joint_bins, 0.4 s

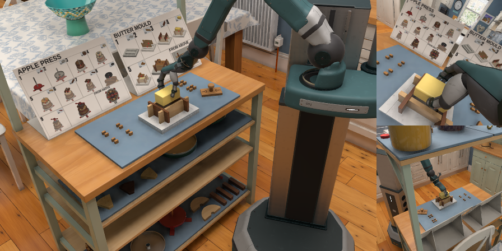R joints 98 40 113 -13 27, 11 -574 133, 25 -14 -96, -48 -88 0, 48, tips 15 13 124, 21 76 125, 4 76 125. Torso joints 706. Base. Camera 1298 -49 961, -77 -26 -59, -30 95 -4

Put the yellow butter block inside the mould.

128 129 127 127 128 90 128 128 128 128 128 128 128 128 128 128 128 128 128
